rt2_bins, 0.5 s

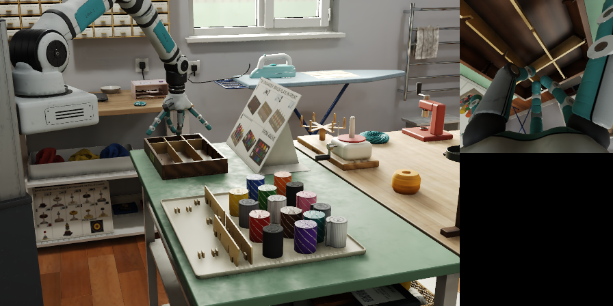R 631 294 895, 4 10 -99, 31 94 11, 15, tips 0 -15 146, 113 -37 129, 9 12 146, -9 13 146, -113 -36 129. Base. Camera -382 -1441 1396, 56 78 -28, 81 -59 -1

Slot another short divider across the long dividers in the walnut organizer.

0 102 66 146 125 130 81 255 128 132 126 126 129 130 125 125 126 131 125 126 129 128 129 128 128 128
